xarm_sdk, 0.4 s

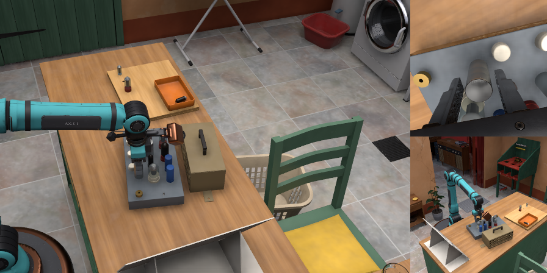R 554 -200 99, 0 0 -100, 45 89 0, 44. Base. Camera -6 -1228 1312, 47 57 -67, 80 -60 5
arm.set_servo_cartesian([554.2, -199.6, 98.6, 179.9, 0.2, 153.2])
arm.set_gripper_position(340)
base.move(0.0, 0.0, 0.0)

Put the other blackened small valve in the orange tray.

arm.set_servo_cartesian([577.4, -192.0, 147.6, 179.9, 0.2, 153.2])
arm.set_gripper_position(278)
base.move(0.1, 0.1, 0.0)
